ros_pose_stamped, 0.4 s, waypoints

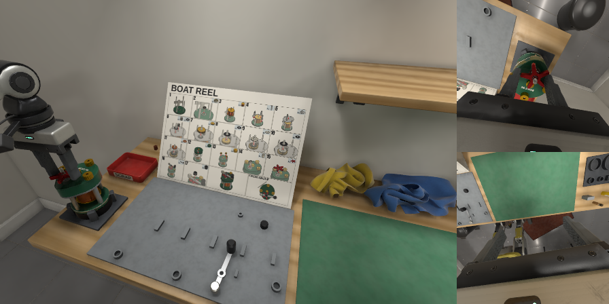R 370 -330 362, 0 0 -100, 0 -100 0, 110. L 415 470 150, 0 0 -100, -5 100 0, 46. Base. Head 13 36. Camera 125 20 481, 79 18 -58, 23 -97 0
right_pose: {position: {x: 0.3698, y: -0.3304, z: 0.3624}, orientation: {x: -1.000, y: 0.000, z: 0.000, w: 0.000}}
right_gripper: {position: 0.1100}
left_pose: {position: {x: 0.4147, y: 0.4701, z: 0.1503}, orientation: {x: 0.025, y: -1.000, z: 0.002, w: 0.001}}
left_gripper: {position: 0.0458}
base: {forward: 0.0000, left: 0.0000, turn_left: 0.000}
head: {pan: 0.229, tilt: 0.621}

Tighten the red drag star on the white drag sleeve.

right_pose: {position: {x: 0.3699, y: -0.3301, z: 0.3627}, orientation: {x: -1.000, y: 0.000, z: 0.000, w: 0.000}}
left_pose: {position: {x: 0.4154, y: 0.4704, z: 0.1504}, orientation: {x: 0.026, y: -1.000, z: 0.002, w: 0.001}}
left_gripper: {position: 0.0613}
base: {forward: -0.0001, left: 0.0001, turn_left: 0.000}
